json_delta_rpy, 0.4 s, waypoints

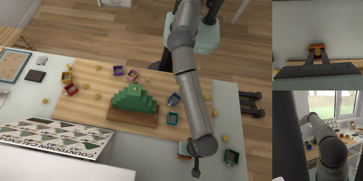R 725 65 32, 0 -1 -100, 7 -100 1, 23. Base. Camera 858 -149 819, -45 -7 -89, -18 98 2

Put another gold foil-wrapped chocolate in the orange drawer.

{"arm": {"position": {"x": 0.6, "y": 0.5, "z": -7.2}, "rotation": {"roll": 0.5, "pitch": 0.1, "yaw": 0.0}, "grip": 0.17}, "base": {"forward": 0.0, "left": -0.1, "turn_left": 0.0}}
